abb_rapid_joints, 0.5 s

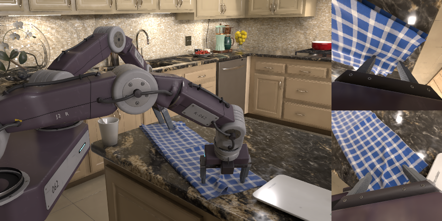R joints -21 72 50 40 50 -91, 548 142 21, 3 54 -84, 100 -3 2, 102. L joints 61 59 76 23 27 132, 368 655 18, 32 22 -92, -52 85 3, 71. Torso joints 739. Camera 410 -694 480, -3 96 -28, 100 2 -3
T_ROB_R: MoveAbsJ [-21.4,72.4,49.7,39.8,50.2,-91.2], vmax, fine, tool0;
T_ROB_R: g_MoveTo 102.0;
T_ROB_L: MoveAbsJ [61.2,58.7,75.5,22.5,26.7,131.6], vmax, fine, tool0;
T_ROB_L: g_MoveTo 71.5;
Set_torso [738.6];

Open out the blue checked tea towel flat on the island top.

T_ROB_R: MoveAbsJ [-21.3,65.8,52.4,38.2,52.8,-88.6], vmax, fine, tool0;
T_ROB_L: MoveAbsJ [62.3,58.0,74.0,23.4,30.3,130.9], vmax, fine, tool0;
T_ROB_L: g_MoveTo 71.7;
